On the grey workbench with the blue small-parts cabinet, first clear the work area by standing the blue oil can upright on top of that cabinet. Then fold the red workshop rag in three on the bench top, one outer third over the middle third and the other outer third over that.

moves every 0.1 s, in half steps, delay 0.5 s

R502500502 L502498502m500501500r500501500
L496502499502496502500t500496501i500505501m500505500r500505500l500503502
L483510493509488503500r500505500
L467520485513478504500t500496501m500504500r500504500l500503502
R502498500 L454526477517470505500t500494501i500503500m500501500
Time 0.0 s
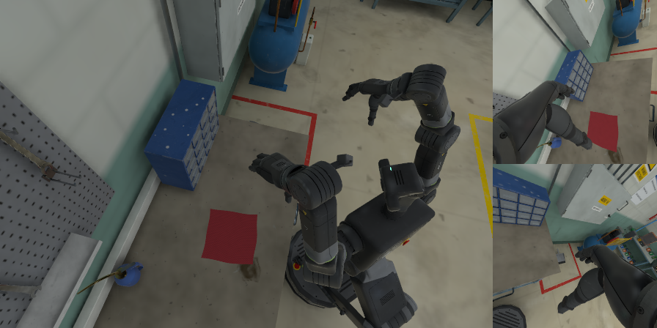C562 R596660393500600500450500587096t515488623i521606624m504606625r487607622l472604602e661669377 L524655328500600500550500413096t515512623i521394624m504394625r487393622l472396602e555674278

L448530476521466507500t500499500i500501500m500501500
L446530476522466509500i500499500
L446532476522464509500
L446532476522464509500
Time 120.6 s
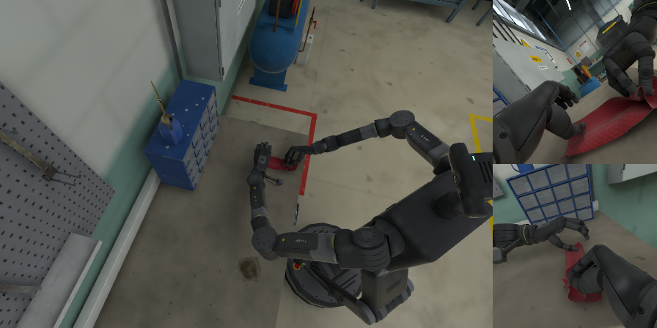C562 R563783409448562441421491561000t514539624i519551626m505550625r487547622l476548609e675717423 L537781424516575565482567428042t515482624i521425626m504425625r488424622l472422609e528736304

L547490479506502499500
R502502498 L545494479
R502502498 L542498481504500499500
L536500484
L527508490
L517514495
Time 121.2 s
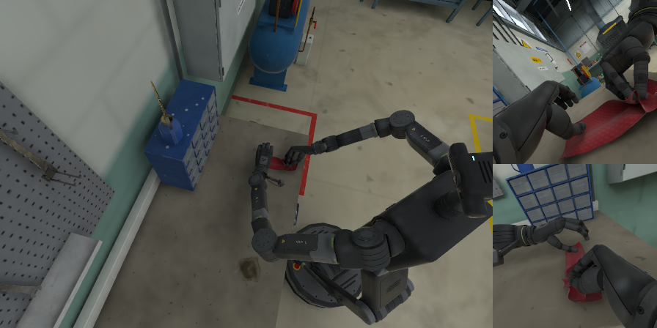C562 R563783409448562441421491561000t514539624i519551626m505550625r487547622l476548609e675717423 L541780422517574566482568429042t515482624i521425626m504425625r488424622l472422609e528737300

L510514498
L506512499
L502508498
hold
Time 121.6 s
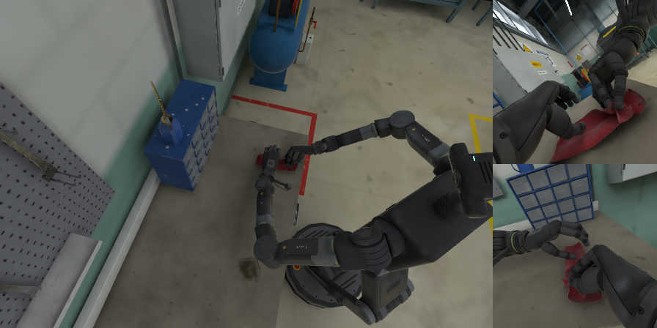C562 R563783409448562441421491561000t514539624i519551626m505550625r488546622l476548609e674717423 L548780419517572567482569430042t515482624i521425626m504425625r488424622l472422609e530741296

Lt500503501
L502502500
Lt500505501
R504498497498500502500
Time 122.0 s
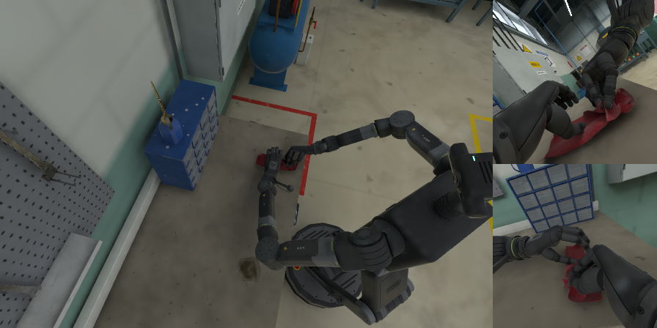C562 R563783409448562441421491561000t514539624i519551626m505550625r488546622l476548609e674717423 L549783419517572567482570430040t515480624i521425626m504425625r488424622l472422609e532743296

R504490499497500505500 L502504500t500506500
R504486501495500507500 L502506500
R505482503493498507500 Lt500507500
R507484507493498509500
R507486509495498509500 Lt500508501
R508490511495498509500
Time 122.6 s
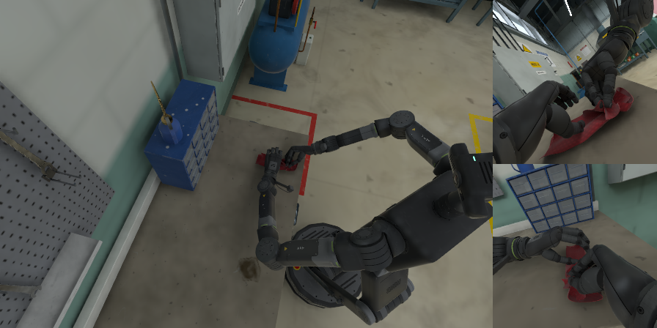C562 R563783409447561441421491561000t514539624i519551626m505550625r488546622l475548609e675718423 L549783419517572567482570430039t515479624i521425626m504425625r488424622l472422609e532743296

R508492513495498509500 Lt500509501
R510496515497498509500
R513500518497498509500 Lt500509501
R513502520497498507500 Lt500510501
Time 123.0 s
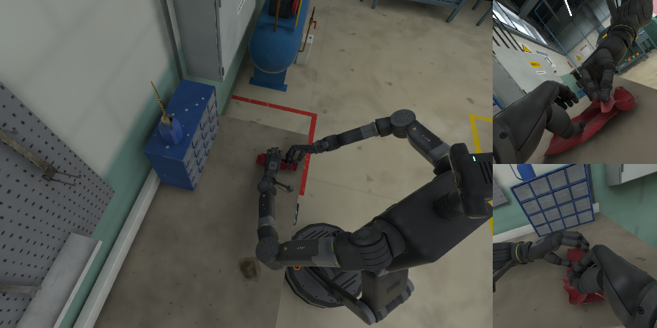C562 R563780410445556438421490561000t514539624i519551626m505550625r488546622l473549609e675716423 L549783419517572567482570430039t515479624i521425626m504425625r488424622l472422609e532743296

R515502518499498506500m500494497
R512502512501498504500 Lt500511501
hold
Lt500511501
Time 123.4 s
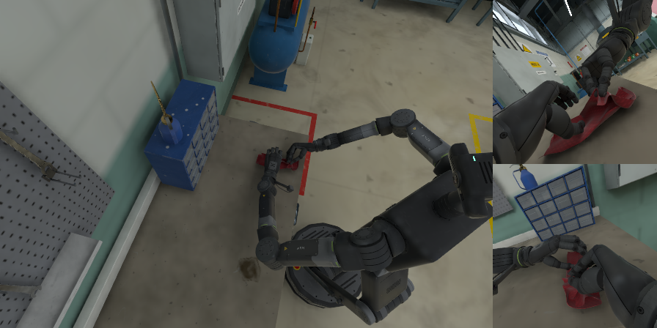C562 R565779412443552436421487560000t514539624i519551626m505550625r488546622l473549609e675716423 L549783419517572567482570430040t515479624i521425626m504425625r488424622l472422609e532743296

R502496500 Lt500511501
hold
Rt503520492m500494497r500501500 Lt499512501
Rt503512495i501494497m500500498r499506500l498505501
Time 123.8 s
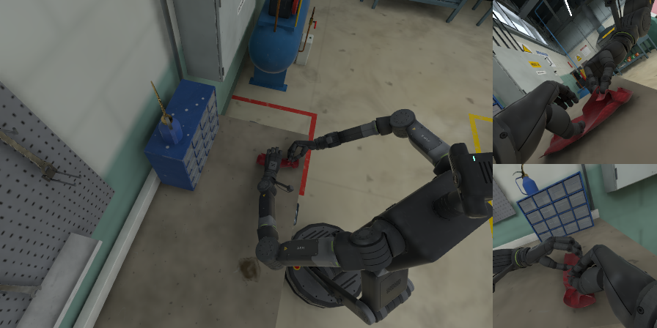C562 R567780416442549435421485559000t514539624i519551626m504550626r488546622l473549609e675716423 L549783419517572567482570430040t515480624i521425626m504425625r488424622l472422609e532743296

Rt502497499i502510501m500511500r500513501l498516501
Rt501487500i501516500m500514499r499523502l500521500 Lt499512500
Rt501484501i501518500m500514500r500516500 L502508498500500500500
Ri500511499m500510500r501510499 Lt499512500
Rt500495501r501503498l501503499 Lt499512500
Rt500499500
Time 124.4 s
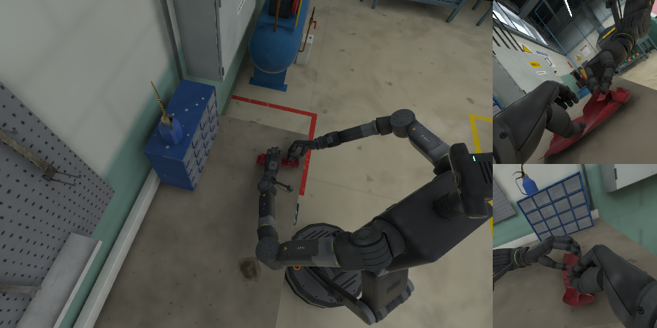C562 R567780416442549435421485559000t514539624i520552626m504552625r487550622l472552610e675716423 L549783419517572567482570431041t515481625i521425626m504425625r488424622l472422609e532743296

R502498500l500501500 Lt500512500
R502498502
R505496503 Lt500513500
R507494505
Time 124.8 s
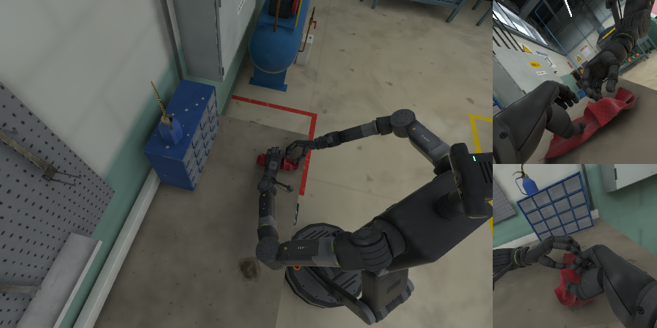C562 R567780416442549435421485559029t515524624i521569625m504568625r487569622l472571610e675716423 L550783419518571568482570431041t515481624i521425626m504425625r488424622l472422609e532743296

R509492505
R511488508
R514484512
R517476520
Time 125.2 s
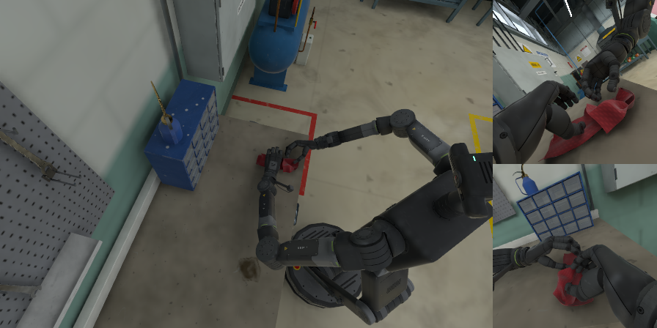C562 R567780416442549435421485559030t515524624i521570625m504569625r488570621l473572609e675716423 L550783419518571568482570431042t515481624i521425626m504425625r488424622l472422609e532743296

R521472521
R524468523 Lt499513501
R526464524
R524464523
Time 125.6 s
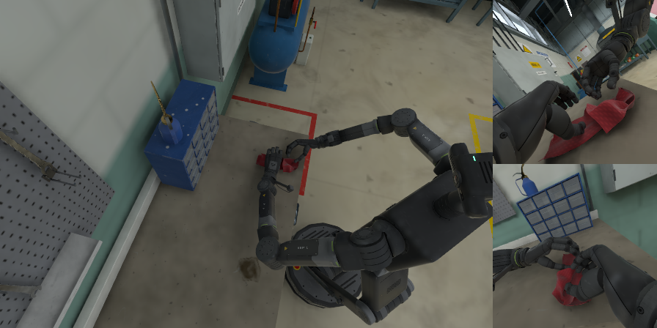C562 R568778418442549435421485559030t515524624i521570625m504569625r488570621l473572609e677714424 L550783419518571568482570431042t515482624i521425626m504425625r488424622l472422609e532743297

R521468521
R515474516
R512480512 L499510496
hold
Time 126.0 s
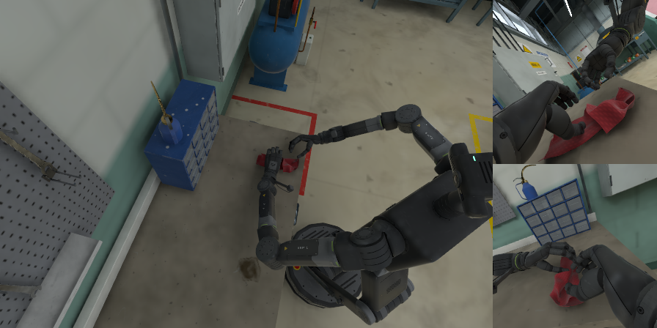C562 R572773422442549435421485559030t515524624i521570625m504569625r488570621l473572609e680708426 L550783419518571568482570431042t515482624i521425626m504425625r488424622l472422609e532743296

hold
hold
hold
R496498501508502497500t500494500i500506500m500506500r500506500l500506500 L499498496
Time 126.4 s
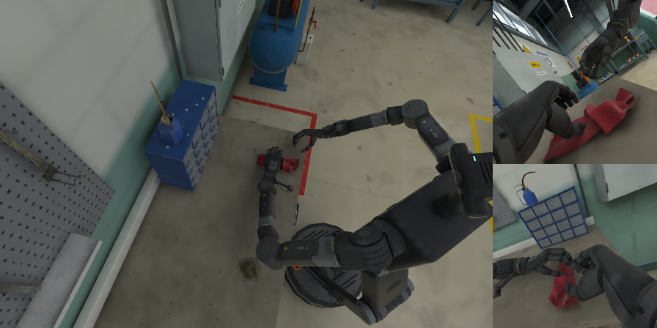C562 R575768426442549435421485559030t515524624i521570625m504569625r488570621l473572609e683704427 L550783419518571568482570431042t515482624i521425626m504425625r488424622l472422609e532743296

R492500501515504494500t500488500i500511500m500512500r500512500l500510500 L495488497
R488500502523506492500t500484500i500516500m500516500r500514500l500516500 L480484501t500512500
R486502500525508490500t500482500i500517500m500517500r500517500l500515498 L464486505t500507500
R484502500526508488500t500486500i500514500m500514500r500514500l500510498 L453490511t500503500
R482502501526506486500m500508500l500506498 L450494514t500499500
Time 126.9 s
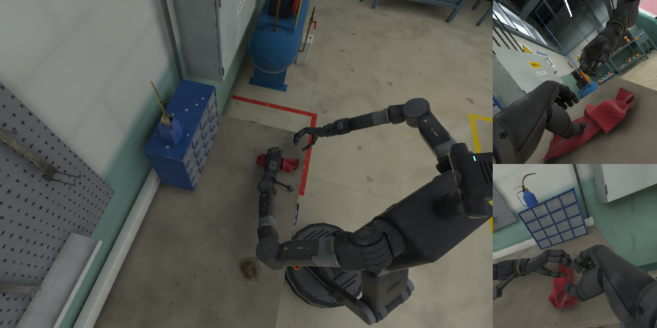C562 R576767427442550436421484559033t515523624i521571625m504571625r488571621l473573609e683703427 L550783419518572568482570431043t515482625i521425626m504425625r488424622l472422609e532743296

R480504501528506486500i500503500 L448498514t500493500
R480502499530504483500 L451500514t500490500
R479502497530504481500 L467508507
R479500497529504479500 L484514502t500495499
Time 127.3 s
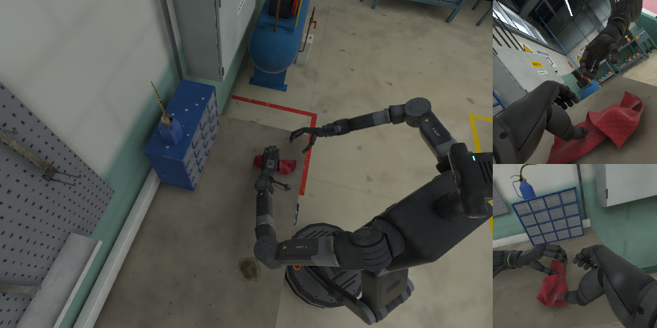C562 R573768427443563447422480560073t515503625i521592625m504591625r488592622l473590609e684704428 L544780420517572567482570430053t515493625i521425626m504425625r488424622l472422609e529739298

R481504493527502478500 L496516499
R481502493527500476500 L498514500
R480500489526500474500
R482500487526498472500
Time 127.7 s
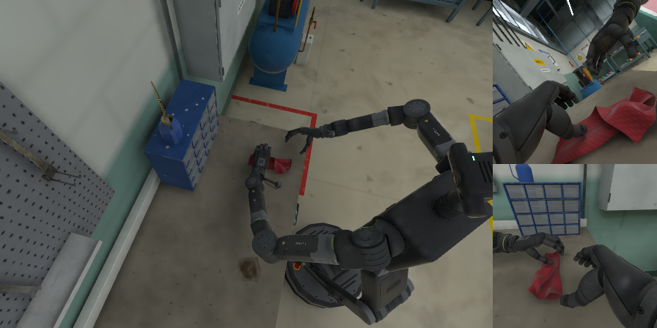C562 R569770428450578463422477558080t515499624i521595625m504594625r488595621l472596607e683705427 L534781422518572567482570430044t515484625i521425626m504425625r488424622l472422609e528737302

R485502482524496470500 Lt499505501
R487500482521494468500e439456483 Lt499506501
R488498477519494469500e442470481 Lt499507501e506510499
R490498475517492467500e448480480
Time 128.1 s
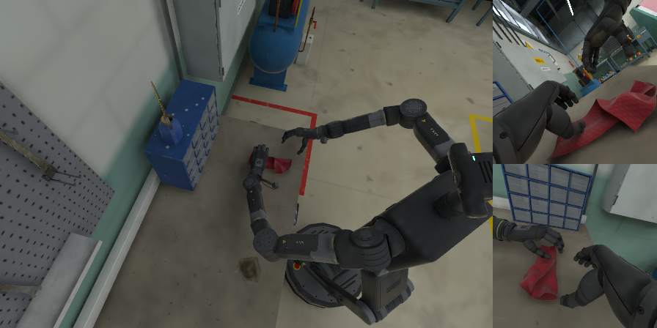C562 R565771427463590478419480555080t515499624i521595625m504594625r488595621l472596607e675702426 L533784422518572568482570431038t516478624i521425626m504425625r488424622l472422609e529738303

R490496473517490467500e448486478 Lt498508501
R490494471515488467500 Lt498509501
R491494469511486468500
R493492467509486468500 Lt498509501
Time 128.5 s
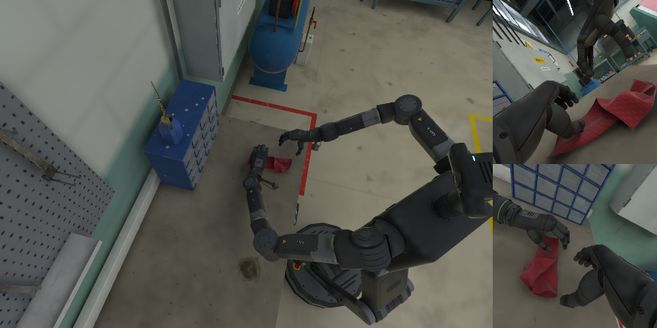C562 R563772424482598491414489550080t515499624i521595625m504594625r488595621l472596607e664694423 L533783422518572568482570431038t516478624i521425626m504425625r488424622l472422609e530739303

R493492467507486469500e453496471 Lt498510501
R493490467508486471500e455510472
R491490469506484471500e462524474 L502506498t498510501
R491490471504484473500e459524472 Lt498511501
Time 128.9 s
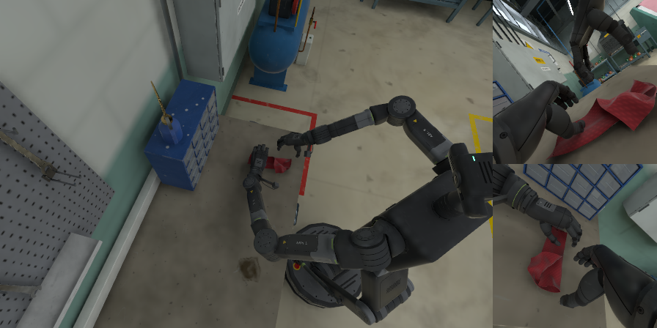C562 R561772419504600501410504543080t515499624i521595625m504594625r488595621l472596607e654691418 L533783423518572568482570431039t515479624i521425626m504425625r488424622l472422609e530739303

R492490473502484475500e461526472
R492490477503488477500e465526471
R496492484502492486500 Lt498512500
hold
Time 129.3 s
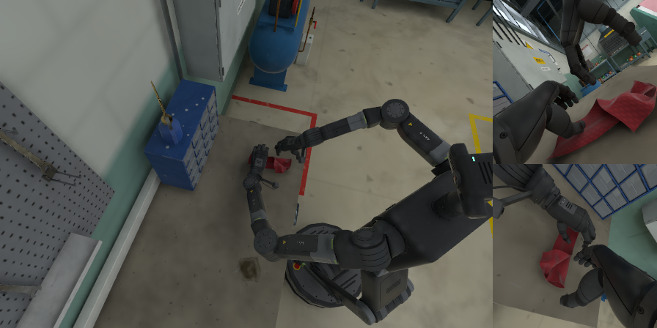C562 R560770413524597507408520534080t515499624i521595625m504594625r488595621l472596607e645692413 L533783423518571568482570431040t515480624i521425626m504425625r488424622l472422609e530739303

R502498500
Lt498513500
R502498500
Lt498513500
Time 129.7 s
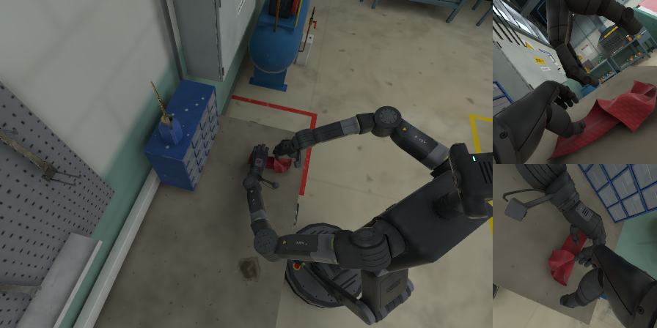C562 R559769409537592511410533527080t515499624i521595625m504594625r488595621l472596607e639696408 L533783423518571568482570431040t515480625i521425626m504425625r488424622l472422609e530739303

Rt500497500i500502500m500503500r500503500l500502499
R502500500501498506500t500492500i500508500m500508500r500508500l500506497
R500504498504498514500t500489499i500508500m500512500r500509500l500508496e516512514 Lt498513501
R502506498505498519500i500507499m500509500r500507500e528522522
R499508496505498521500r500505500e532534521
R502508498505496521500e534536521 Lt498513500
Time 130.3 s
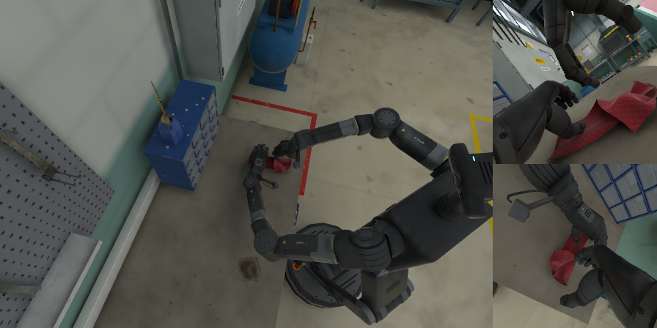C562 R559769409537592512410533527081t515499624i521595625m504595625r488596621l472596607e639696408 L533783423518571568482570431041t515481624i521425626m504425625r488424622l472422609e530739303

R499508496505496521500r500501500e531530518
R499508496505496521500 Lt499514500
R499510496505498519500
R500510498505498519500
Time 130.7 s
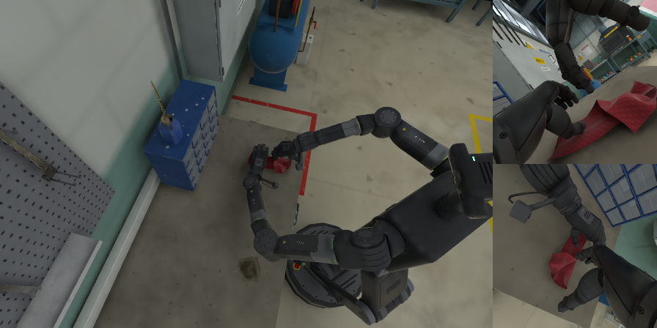C562 R558770409527595515406523526096t515488623i521605625m504606625r487606622l472604603e644700411 L533783423518571568482570431041t515481625i521425626m504425625r488424622l472422609e530739303

R500512498503498520500
R499518496505498519500
R499524496504498516500
R497532496501500506500
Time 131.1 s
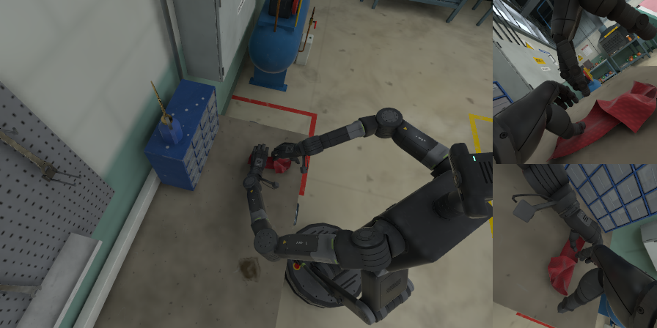C562 R557772408513597519403509525096t515488623i521605624m504606625r487607622l472604603e649704415 L533783423518571568482570431042t515481624i521425626m504425625r488424622l472422609e530739303

R500538498497500496500
R500536500496502488500
R504530497498502486500
R506514499498502486500
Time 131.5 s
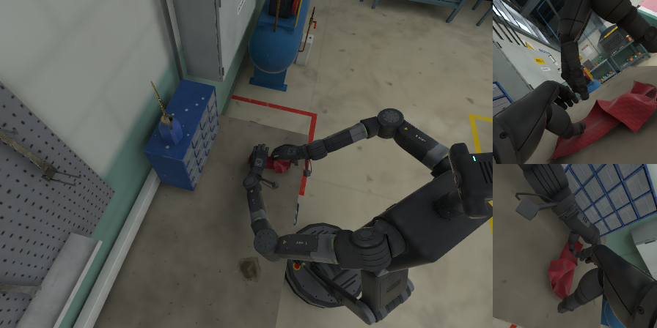C562 R556776408501598521403496523096t515488623i521605624m504606625r487607622l472604603e652708416 L533783423518571568482570431042t515481624i521425626m504425625r488424622l472422609e530739303

R510506498498500488500 Lt498514500
R512496502496500488500
R514494502496500488500
R512492502496502488500
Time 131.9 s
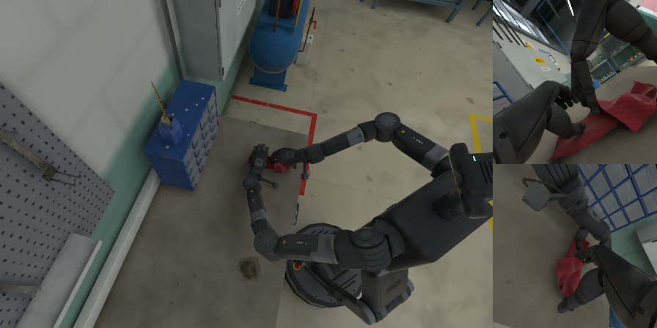C562 R556783408506598520403502524096t515488623i521605624m504606625r487607622l472604603e650711414 L533783423518571568482570431042t515481624i521425626m504425625r488424622l472422609e530739303

R512492500498500488500e495502497
R512492502498500488500e497508496
R515492504498500488500e500510498
R515492506496500488500
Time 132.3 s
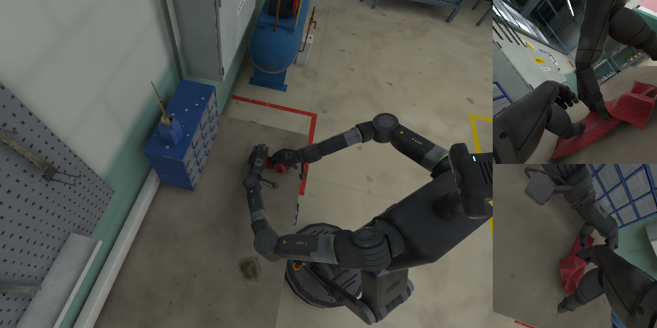C562 R558783408515597518404510524096t515488623i521605624m504606625r487607622l472604602e648710413 L533783423518571568482570431042t515482624i521425626m504425625r488424622l472422609e530739303

R515492508496500488500
R516492512498500488500
R518494513498500488500 Lt499514500
R519494515498500490500
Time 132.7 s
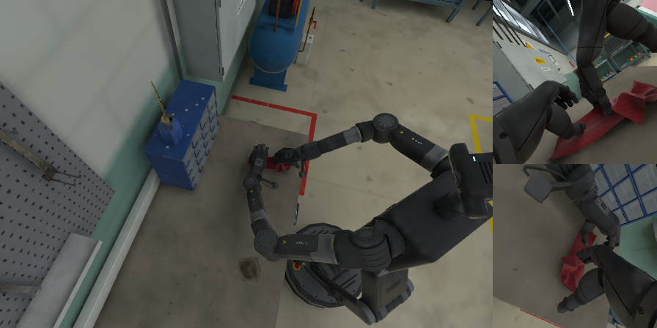C562 R561782408522596516405518525096t515488623i521605624m504606625r487607622l472604603e648711413 L533783423518571568482570431042t515482624i521425626m504425625r488424622l472422609e530739303

R519494515497500490500e498484502
R519494517498500490500
R517494516498500490500
R511496508
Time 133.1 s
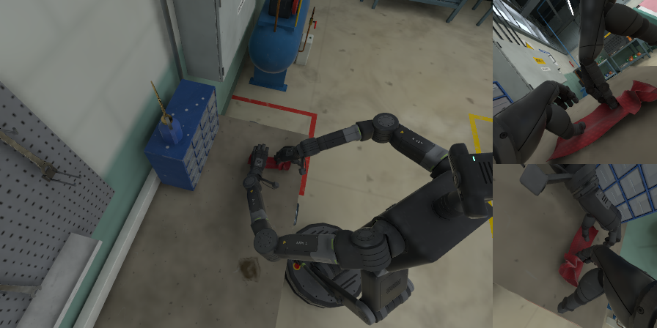C562 R564781410530594515406526524096t515488623i521605624m504606625r487607622l472604603e648709413 L533783423518571568482570431042t515482624i521425626m504425625r488424622l472422609e530739303

hold
hold
hold
Lt499513500
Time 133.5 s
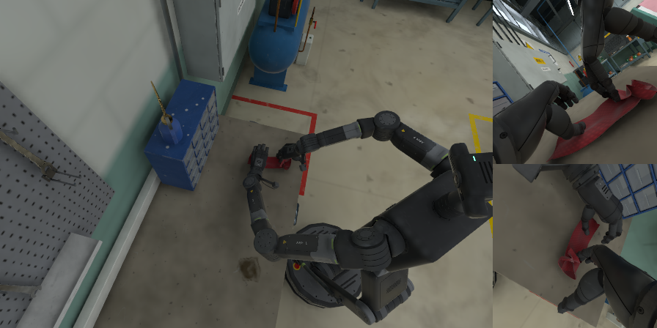C562 R567780413536592513408532524096t515488623i521605624m504607625r487607622l472604603e648707413 L533783423518571568482570431042t515482624i521425626m504425625r488424622l472422609e530739303

hold
R502498502
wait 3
R491496495498500500500e493512493
R482496489496500501500e486524486
R479496479494498501500e485522484 Lt499512501
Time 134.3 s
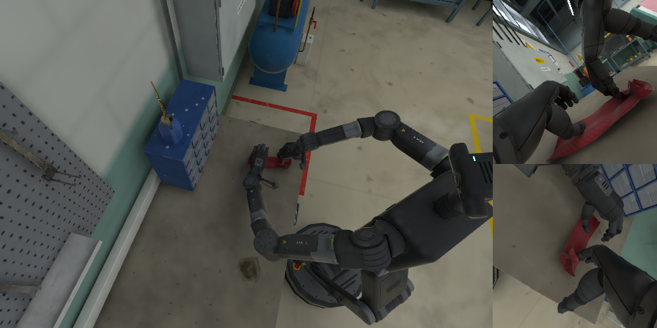C562 R568780414537592513409533524096t515488623i521605624m504607625r487607622l472604603e648707413 L533783423518571568482570431042t515482624i521425626m504425625r488424622l472422609e530739303

R482496476494496501500
R492498477494494501500
R503502477494494501500
R514504486496494501500
R521504495496494501500 Lt498513500
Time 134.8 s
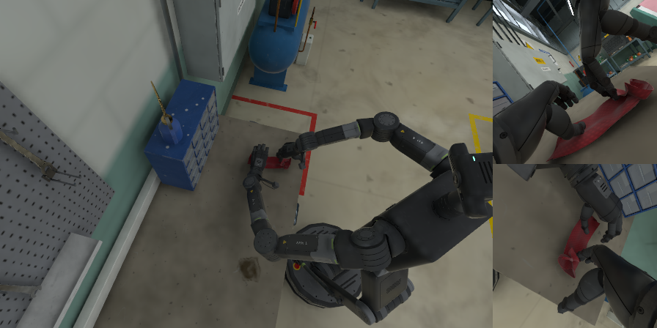C562 R565780413537592512409534523096t515488623i521605624m504607625r487607622l472604602e646710411 L533783423518571568482570431042t515482624i521425626m504425625r488424622l472422609e530739303

R525504502496494501500
R527504506494496501500e523496517
R525502506494498501500
R524502509494498501500
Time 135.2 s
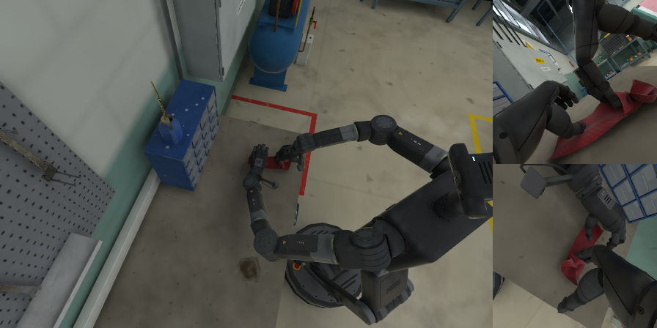C562 R564780408536593509408534518096t515488623i521605624m504607625r487607622l472604603e646711411 L533783423518571568482570431041t515481624i521425626m504425625r488424622l472422609e530739303

R522502509494498501500
R522502509494498501500
R524502509
R524502509496500499500m500498501
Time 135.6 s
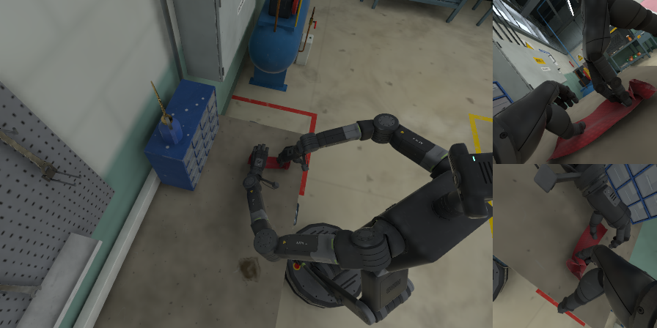C562 R568781409536593508407534514096t515488623i521605624m504607625r487607622l472604603e650710414 L533783423518571568482570431041t515481624i521425626m504425625r488424622l472422609e530739303

R523502507m500498500
R521500507496500501500
R521500505
R521500507
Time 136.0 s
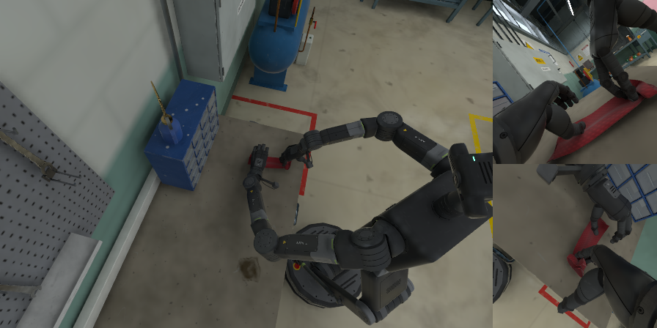C562 R572782410535594505407534512096t515488623i521606624m504608625r487607621l472604603e654711417 L533783423518571568482570431042t515481624i521425626m504425625r488424622l472422609e530739303

R521500505498500498500
R519500505m500500501
R514500502
hold
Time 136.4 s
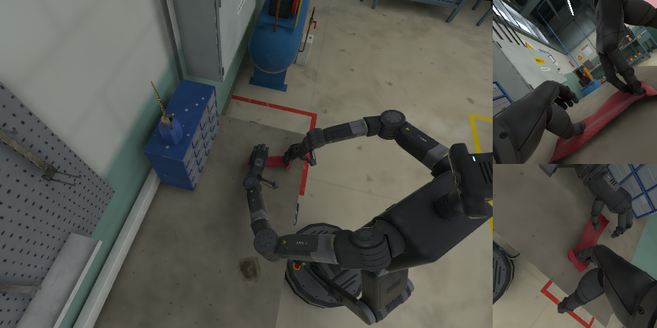C562 R575782412534594503407534511096t515488623i521607624m504606625r487607621l472604603e658711419 L533783423518571568482570431042t515481624i521425626m504425625r488424622l472422609e530739303

Ri500498501
Rm500499500
hold
R508500499
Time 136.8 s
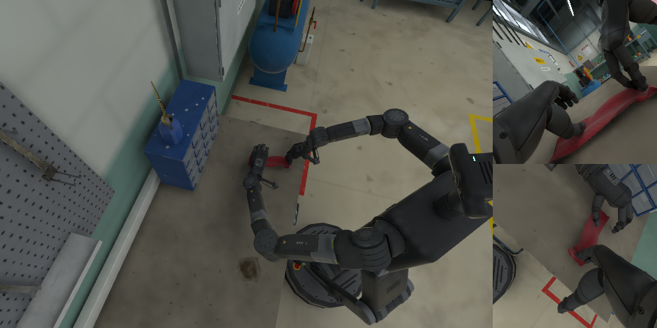C562 R579782413535594502407534510096t515488623i521607624m504606625r487607621l472604603e661711420 L533783423518571568482570431042t515481624i521425626m504425625r488424622l472422609e530739303

R514500498m500499500
R521498495
R523498492i501500500m500497500 Lt498512501
R525494492500500502500
R525488494501502504500m500499500
R526476498499504508500m500501500
